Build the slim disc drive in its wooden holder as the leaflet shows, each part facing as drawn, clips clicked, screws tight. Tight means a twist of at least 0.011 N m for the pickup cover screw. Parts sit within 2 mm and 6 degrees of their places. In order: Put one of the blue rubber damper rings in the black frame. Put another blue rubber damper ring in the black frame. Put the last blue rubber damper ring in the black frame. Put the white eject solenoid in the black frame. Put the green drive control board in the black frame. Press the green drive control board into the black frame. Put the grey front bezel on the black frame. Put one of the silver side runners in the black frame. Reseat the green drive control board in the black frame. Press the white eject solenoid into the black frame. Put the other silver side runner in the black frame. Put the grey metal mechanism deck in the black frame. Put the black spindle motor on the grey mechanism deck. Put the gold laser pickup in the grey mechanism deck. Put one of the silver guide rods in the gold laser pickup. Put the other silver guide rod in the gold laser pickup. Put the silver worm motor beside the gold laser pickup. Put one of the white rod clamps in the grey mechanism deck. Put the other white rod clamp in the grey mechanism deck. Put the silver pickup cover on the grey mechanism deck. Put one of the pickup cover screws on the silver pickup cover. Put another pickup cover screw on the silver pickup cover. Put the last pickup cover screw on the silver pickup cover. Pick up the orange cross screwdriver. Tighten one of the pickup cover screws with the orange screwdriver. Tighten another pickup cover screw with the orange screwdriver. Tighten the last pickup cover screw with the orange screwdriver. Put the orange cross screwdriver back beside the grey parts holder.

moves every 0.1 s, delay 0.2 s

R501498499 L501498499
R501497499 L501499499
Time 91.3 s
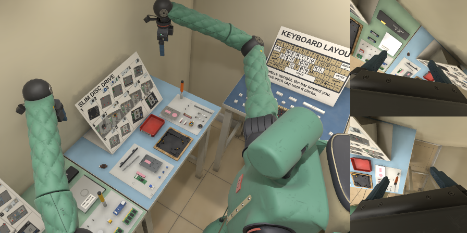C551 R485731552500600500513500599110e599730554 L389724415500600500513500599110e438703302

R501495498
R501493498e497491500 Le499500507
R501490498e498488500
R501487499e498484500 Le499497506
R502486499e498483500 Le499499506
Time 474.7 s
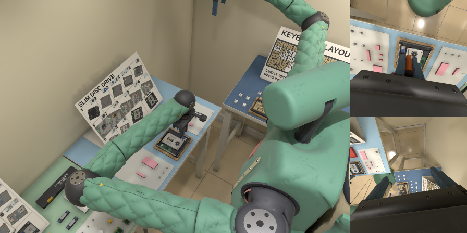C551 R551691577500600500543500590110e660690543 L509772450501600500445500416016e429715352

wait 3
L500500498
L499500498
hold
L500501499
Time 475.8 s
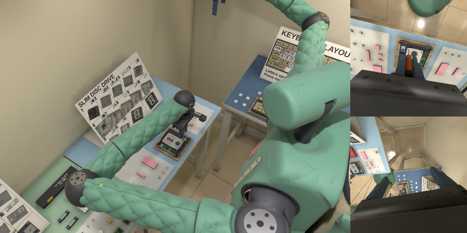C551 R551691577500600500543500590110e660690543 L509772450501600500445500416016e429715352

L500501499500530501500
L500501499500536500500
L500501499501536500500
L500500498501536500500
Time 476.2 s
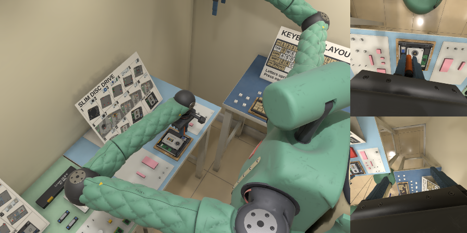C551 R551691577500600500543500590110e660690543 L509772450500600499425500434016e428712353

L500499498501537500500
L500499498500537501500
L500499499500536501500
L500499499500536500500
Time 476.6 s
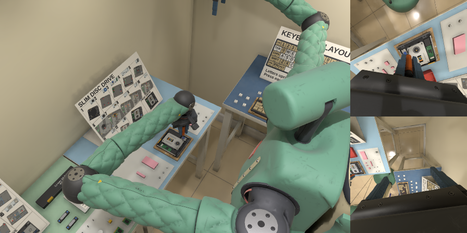C551 R551691577500600500543500590110e660690543 L509772450501600500402501480016e428708353

L500499499500536500500
L500499498500536500500
L501499498500534500500
L501499498500522500500
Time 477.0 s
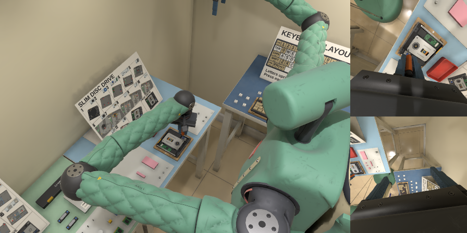C551 R551691577500600500543500590110e660690543 L509772450500600500405500532016e427705354

hold
L500499499
hold
L500499499500501500500
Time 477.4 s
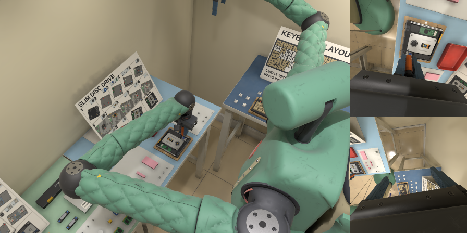C551 R551691577500600500543500590110e660690543 L509772450500600500417500555016e427703354

L501500499501506500500
L501501499501512500500e501497504
L501501499500524500500
L500501499500535500500
